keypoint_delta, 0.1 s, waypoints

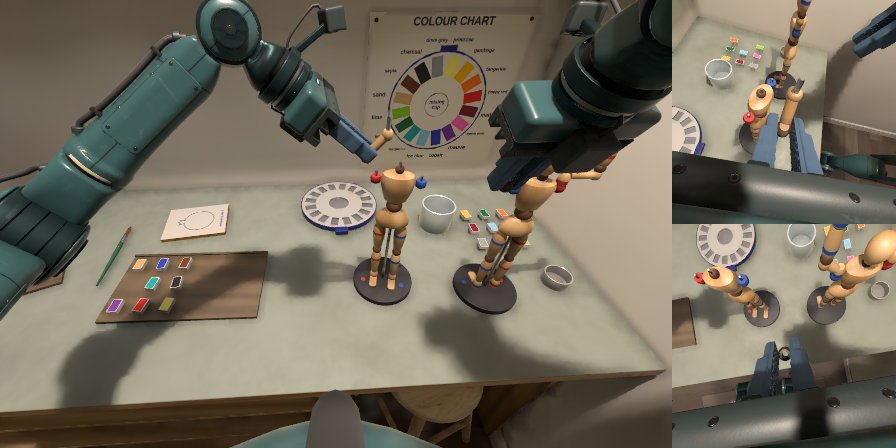R 202 192 301, -3 91 42, 100 0 8, 14. L 41 197 385, 74 67 6, 8 0 -100, 15. Base. Head 0 41. Camera 547, 0 66 75, 100 0 0

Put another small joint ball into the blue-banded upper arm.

R500500500513500501486500499 L526500514497500499503500470 B500500500 E503500
